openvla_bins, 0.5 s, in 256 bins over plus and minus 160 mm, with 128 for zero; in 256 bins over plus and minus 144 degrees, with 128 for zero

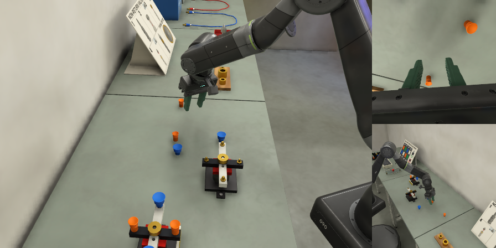R 24 -64 1024, -14 65 74, -88 26 -39, 40. Base. Camera 1522, 0 -79 -61

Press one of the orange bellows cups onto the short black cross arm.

102 90 202 133 119 124 93 128 128 128
